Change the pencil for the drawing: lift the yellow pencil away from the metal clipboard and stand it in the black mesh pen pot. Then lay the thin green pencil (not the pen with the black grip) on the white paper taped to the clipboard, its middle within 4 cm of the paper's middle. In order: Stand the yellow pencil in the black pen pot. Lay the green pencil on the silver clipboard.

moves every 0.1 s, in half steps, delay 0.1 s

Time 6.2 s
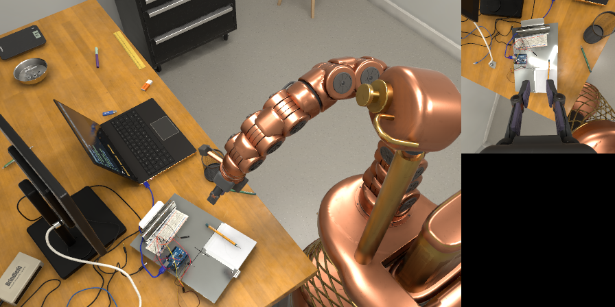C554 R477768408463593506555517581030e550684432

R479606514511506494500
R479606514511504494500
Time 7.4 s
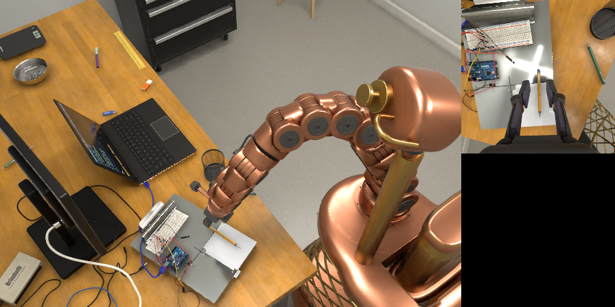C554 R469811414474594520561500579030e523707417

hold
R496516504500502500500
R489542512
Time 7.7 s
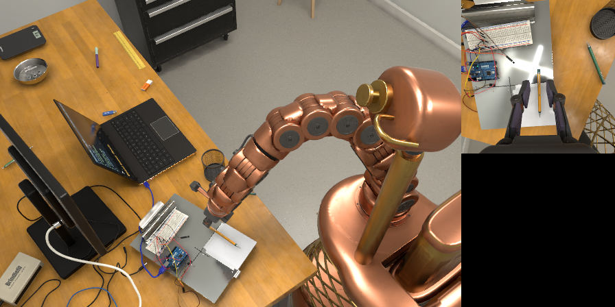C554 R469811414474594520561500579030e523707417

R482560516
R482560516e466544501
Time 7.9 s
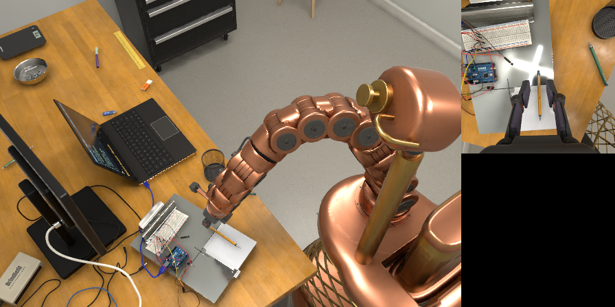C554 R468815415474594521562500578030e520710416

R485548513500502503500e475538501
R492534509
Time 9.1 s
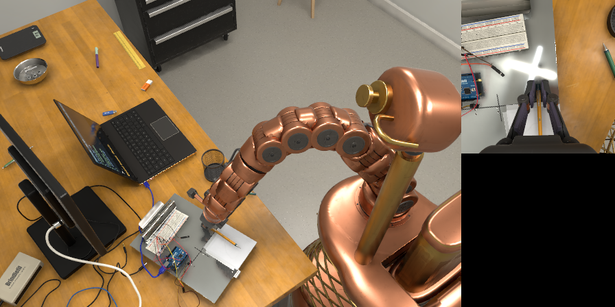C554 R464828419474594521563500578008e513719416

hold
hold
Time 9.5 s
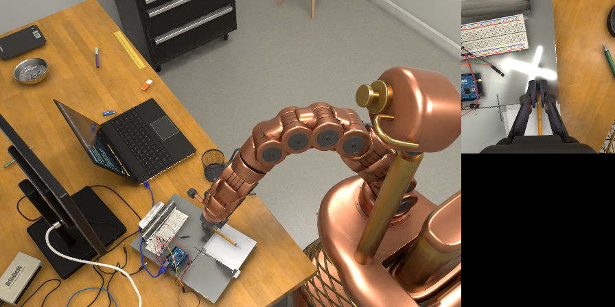C554 R464828419474594521563500578007e513719416

R500496500
R500486500
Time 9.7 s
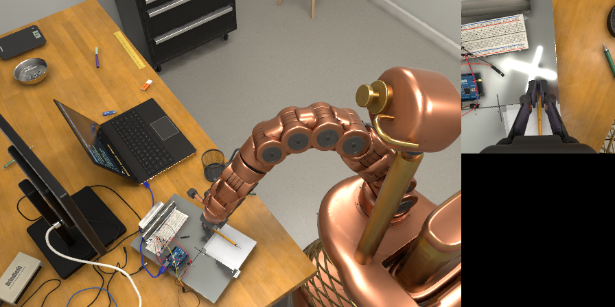C554 R464828419474594521563500578007e513719416

R500472500
R501454501
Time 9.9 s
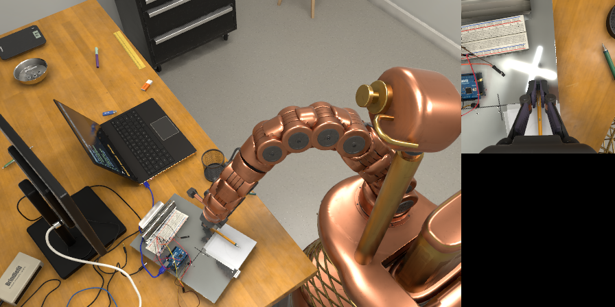C554 R464826418474594521563500578007e514718416

R501442501
R501446501
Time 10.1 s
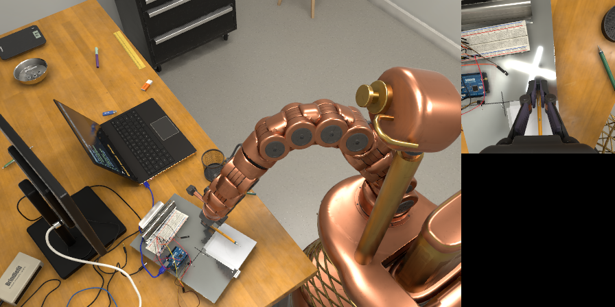C554 R464822418474594521563500578007e516715418

R499458499
R500476500
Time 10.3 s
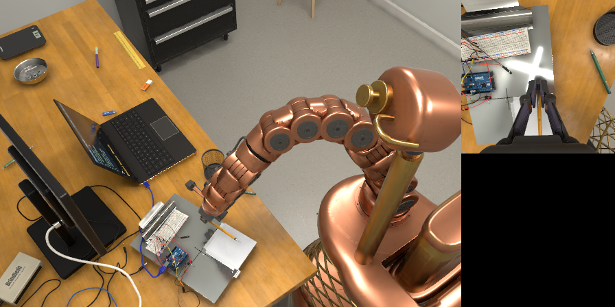C554 R464816419474594521563500578007e518711419

hold
hold
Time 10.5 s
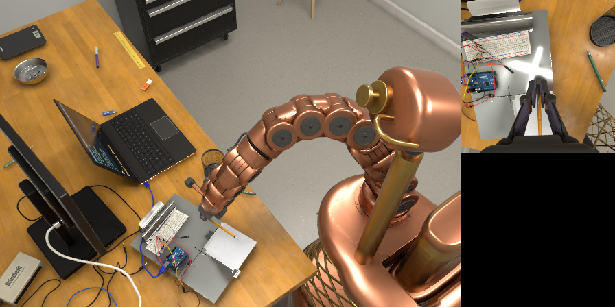C554 R464813419474594521563500578007e520710420

hold
R498486520509504505500
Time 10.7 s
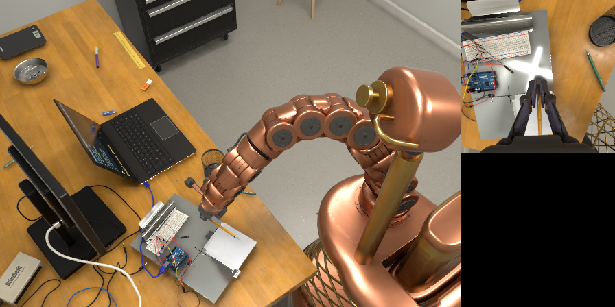C554 R464813419474594521563500578007e519710420

R499470543516508509500
R500460559522512515500
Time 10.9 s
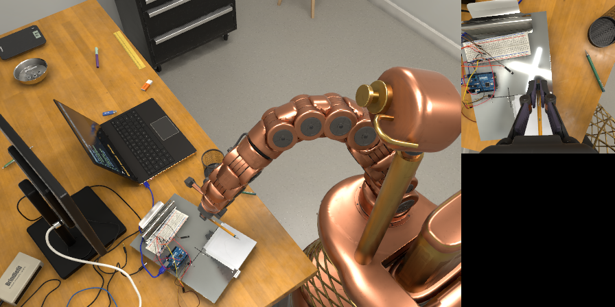C554 R464812420473593524564499577007e520709418

R501456569526516516500
R502456572529516516500
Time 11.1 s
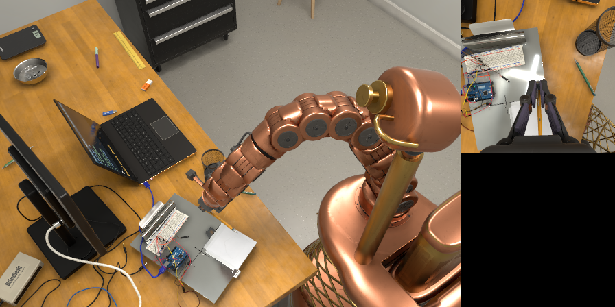C554 R464807426469590531567497574007e522706416

R500452574530516517500
R500452574530518517500
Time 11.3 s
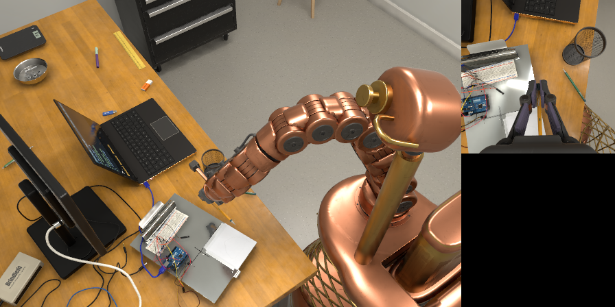C554 R464802434466584542571494570007e525704412

R500454574530518517500
R501458569532516518500
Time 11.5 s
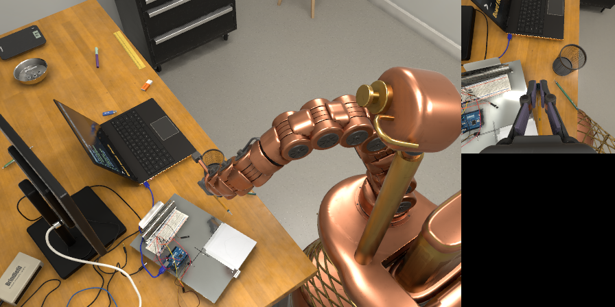C554 R464797442463577553576492565007e527704408

R501460566532516518500e501524457
R503464565530518517500
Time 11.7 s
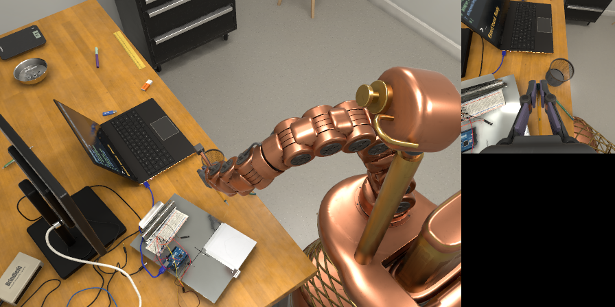C554 R464793449462568563580490559007e528705403

R503466562530518517500
R504470558532516518500
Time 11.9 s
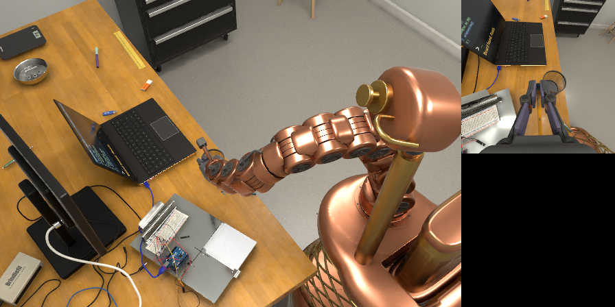C554 R464789457462558572584490553007e527708400

R505474556532516518500
R507478555530516517500
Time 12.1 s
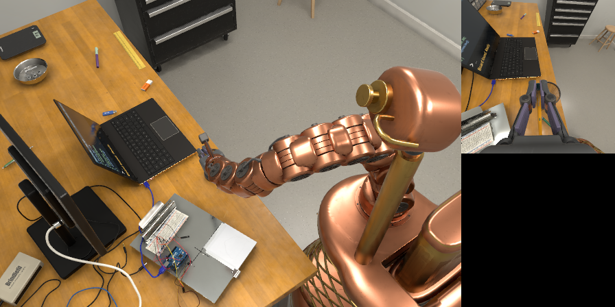C554 R464785463463547580588490546007e526712397

R506478552529516519500
R506478552531516520500
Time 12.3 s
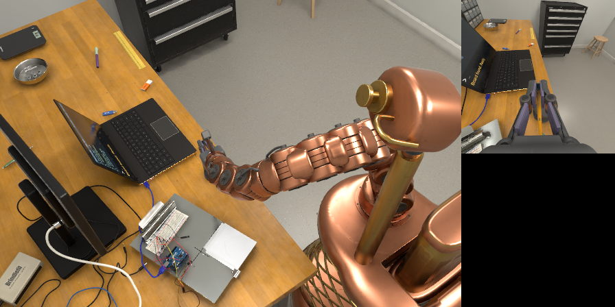C554 R464782469465536587591491540007e524718394

R506482549530516517500
R505484545529516516500
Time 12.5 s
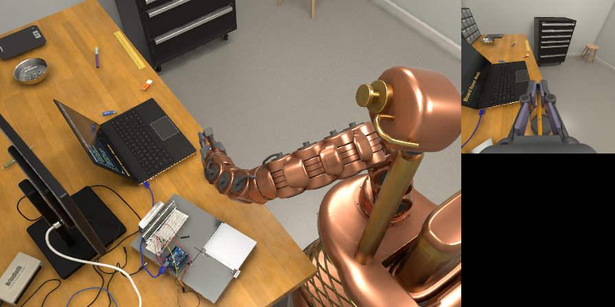C554 R465780474468524592594494534007e522724393

R503486538526514516500
R503488530520510513500
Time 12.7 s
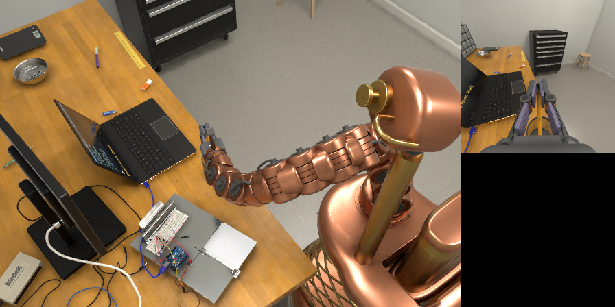C554 R466778480473513595596496528007e519730394

R502494521514506508500
R505496513
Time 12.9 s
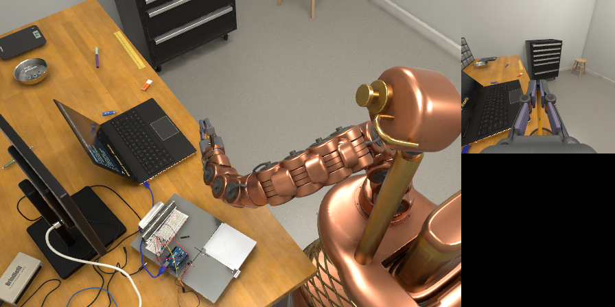C554 R466776483476505597597499524007e517734395

R502500504
hold
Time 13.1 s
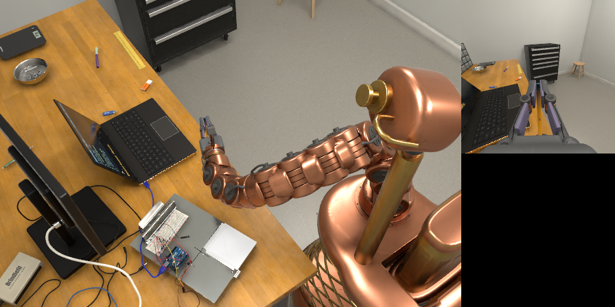C554 R466776484478501597597500522007e516736396

hold
R501520499
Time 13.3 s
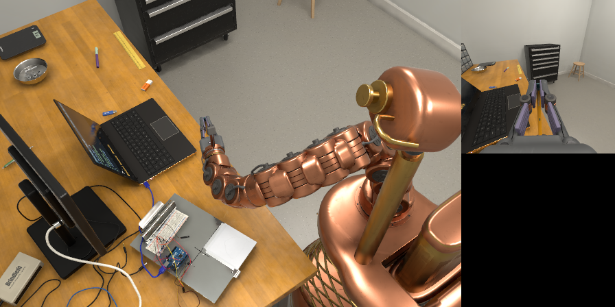C554 R466776484478501597597500522007e516736396

R500546497
R500566494
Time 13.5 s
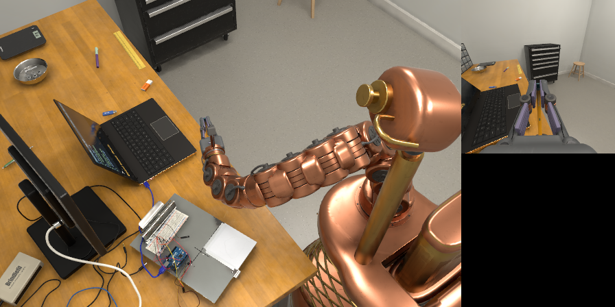C554 R466778484478501597597500522007e516737396

R503576494
R503580494499500501500
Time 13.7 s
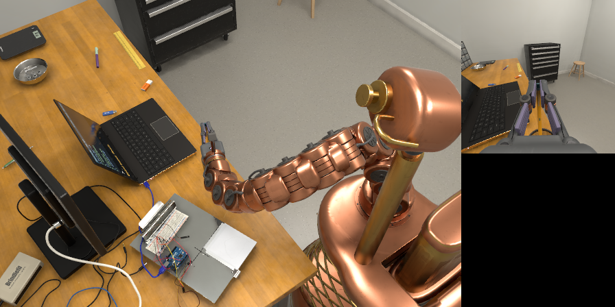C554 R466784484478501597597500522007e514742396

R500574494
R500560497
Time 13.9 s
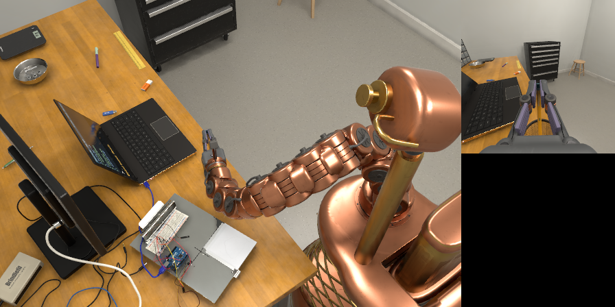C554 R466793483478501597597500522007e512749396

R501544501
R501526501
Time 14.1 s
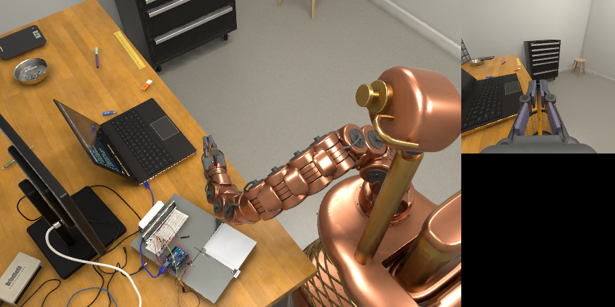C554 R466800482478501598598500522007e510754396

R500518500
R500512500
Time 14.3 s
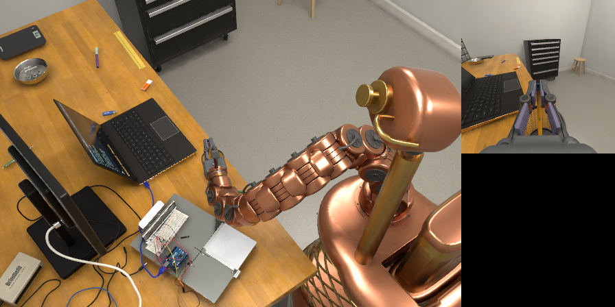C554 R466803483478501597598501522007e510757397

R501508501
hold
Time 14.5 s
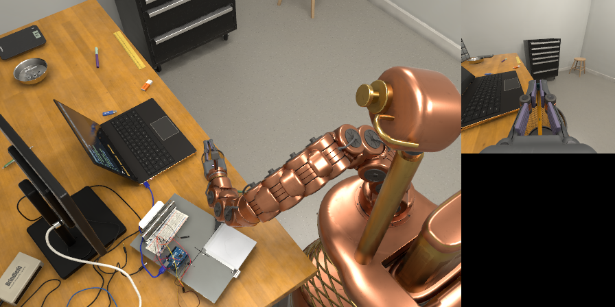C554 R466805483478501597598501522007e509758397

R500500500500500500523
hold
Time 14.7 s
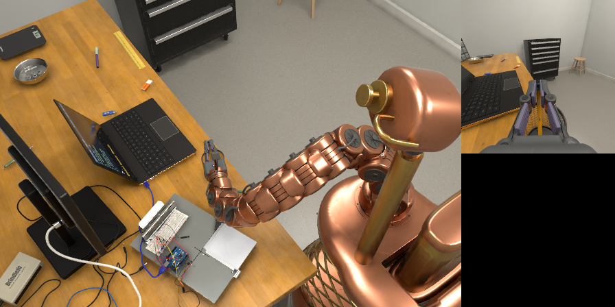C554 R466805483478501597597501522007e509758397

hold
hold
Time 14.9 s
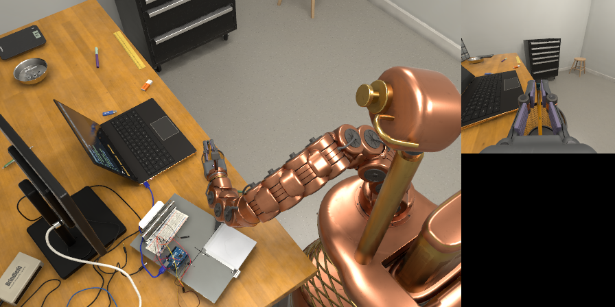C554 R466805483478501597597501522014e509758397

hold
hold
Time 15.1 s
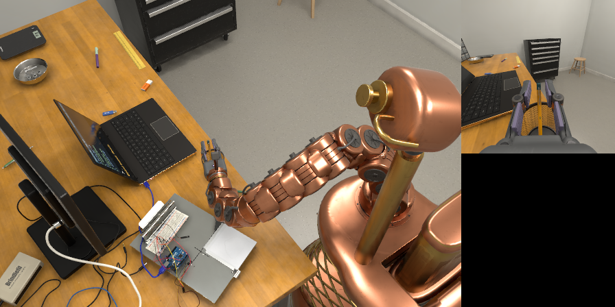C554 R466805483478501597597501522030e509758397

hold
hold
R505482486
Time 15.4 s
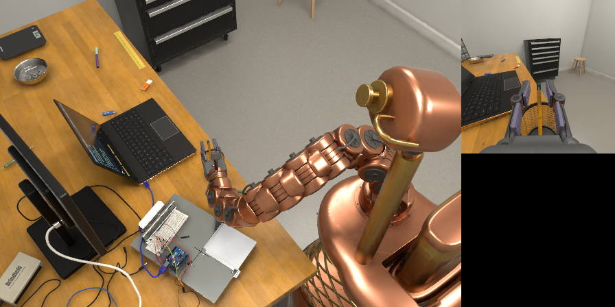C554 R466805483478501597597501522030e509758397

R509466470499502501500
R514458461493508507500
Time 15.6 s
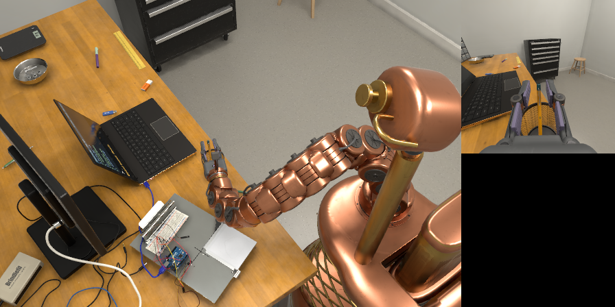C554 R467803481478501597597501522030e510757396

R514464464488512513500
R516478474482518519500
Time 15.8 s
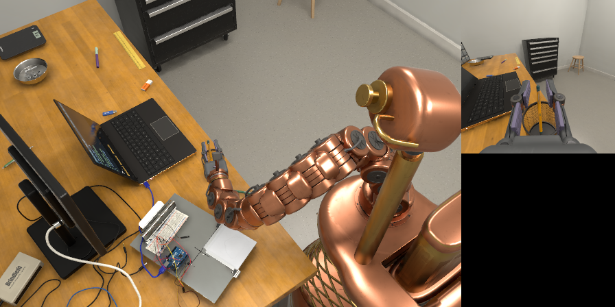C554 R468798476481504598598505519030e512752392

R516494485477520522500
R517504491476520524500
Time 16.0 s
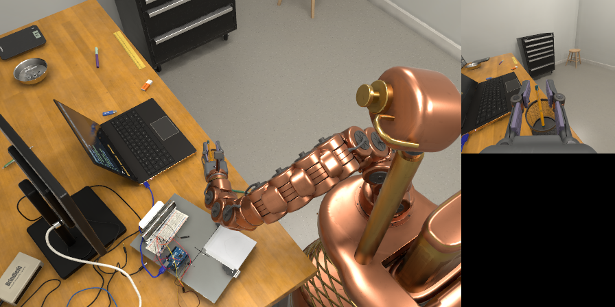C554 R470797474487510599598513512030e512747390

R517504491477520522500
R515504489477522522500
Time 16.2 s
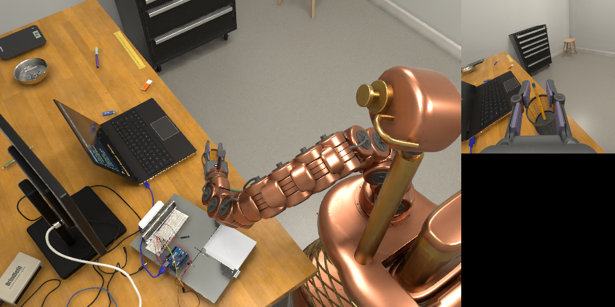C554 R472797473493518598597522503030e511742391

R515502489477522525500
R514500491477520525500
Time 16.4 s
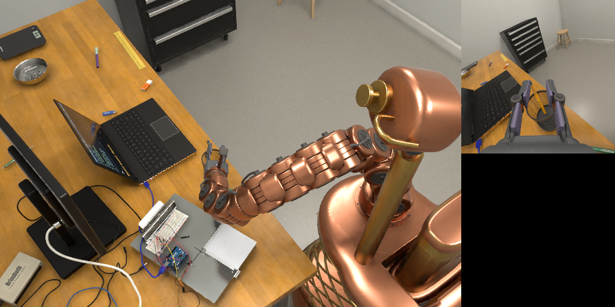C554 R474798472499526597595530493030e510738393

R514502491476520524500
R515504489477520522500
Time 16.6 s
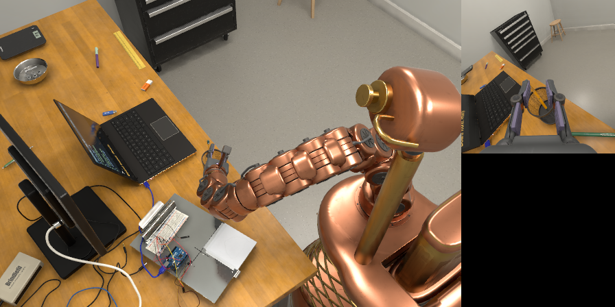C554 R475798471503534594591538483030e510734395

R515506489477520522500e501456528
R515506489477520522500
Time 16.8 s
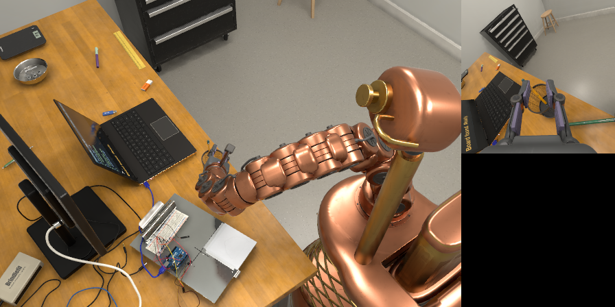C554 R477798469506543590586544473030e511729397

R514508491476520524500
R512508490476520524500
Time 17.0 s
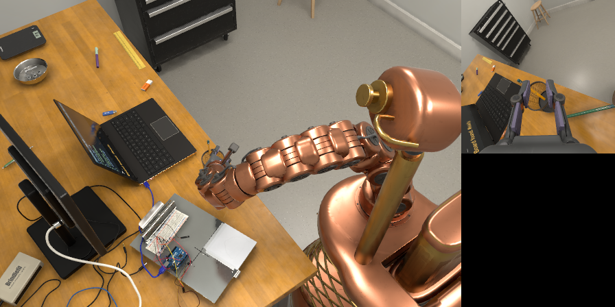C554 R478799468509551586580548463030e511724400

R514508488476520524500
R514510488477522522500
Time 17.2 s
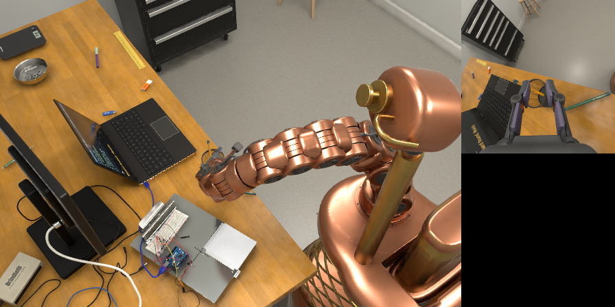C554 R480800467510559580572551453030e512720403

R515510489477522522500
R512512490476520524500
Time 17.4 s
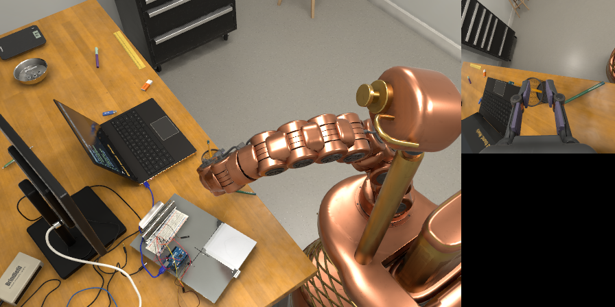C554 R481801466511567574564552443030e513717406

R514512488476520524500
R514514488477520522500
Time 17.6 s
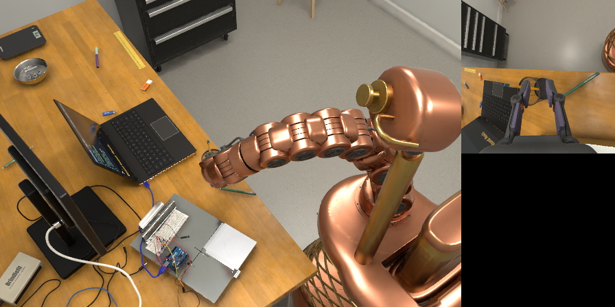C554 R482803464510574567554552434030e515713410

R515514489477520522500
R514516488476520524500
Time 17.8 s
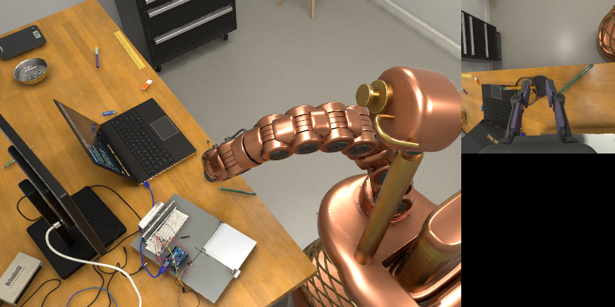C554 R484804463508580560545550426030e517710413

R512516490476520524500
R511516488476520524500
